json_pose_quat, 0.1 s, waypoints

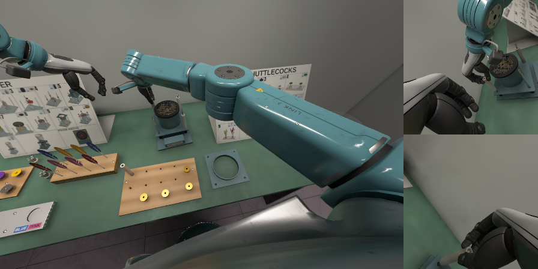R 689 33 149, 3 -7 -100, 100 5 3, 6, tips 15 36 125, 22 58 125, 4 56 126. L 634 189 252, 0 0 -100, -59 80 0, 19, tips 15 -30 125, 21 -64 126, 4 -64 125. Base. Head -19 53. Camera 155 -24 533, 57 -20 -80, -33 -95 0
{"right": {"position": [0.689, 0.033, 0.149], "rotation": [0.033, 0.691, 0.722, -0.014], "gripper": 0.006, "thumb": [0.015, 0.036, 0.125], "index": [0.022, 0.058, 0.125], "middle": [0.004, 0.056, 0.126]}, "left": {"position": [0.634, 0.189, 0.252], "rotation": [0.000, -0.313, 0.950, 0.000], "gripper": 0.019, "thumb": [0.015, -0.030, 0.125], "index": [0.021, -0.064, 0.126], "middle": [0.004, -0.064, 0.125]}, "base": [0.000, 0.000, 0.000], "head": [-0.331, 0.921]}

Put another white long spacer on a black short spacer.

{"right": {"position": [0.689, 0.034, 0.133], "rotation": [0.025, 0.691, 0.722, -0.011], "gripper": 0.000, "thumb": [0.015, 0.043, 0.123], "index": [0.021, 0.055, 0.124], "middle": [0.004, 0.053, 0.124]}, "left": {"position": [0.634, 0.189, 0.253], "rotation": [0.003, -0.308, 0.951, -0.001], "index": [0.021, -0.065, 0.126]}, "head": [-0.329, 0.921]}
